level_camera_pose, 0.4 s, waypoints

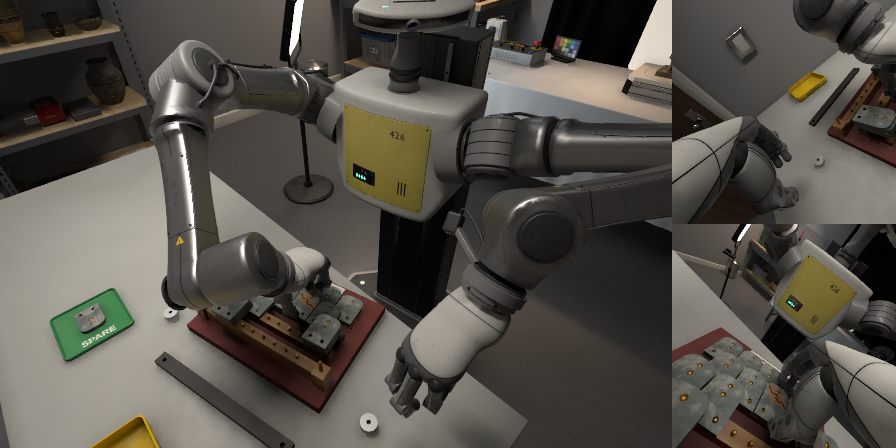R -76 530 437, 3 100 7, 53 -8 85, 51, tips 13 18 134, 26 84 136, 6 85 135, -10 43 71. L 92 461 239, 0 100 0, 79 0 61, 35, tips 14 -25 134, 25 -76 135, 7 -77 135, -11 -43 71. Base. Camera 589, -2 64 77, 100 4 0
R481632359503600507553492585051t500500500i500500500m500500500r500500500 L523615310500600500579500561035t500500500i500500500m500500500r500500500 B500500500

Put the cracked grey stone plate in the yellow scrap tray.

R481633359502600506552494585054t500498500i500502500m501501500 L523615310500600500579500561036t500500499m500500499
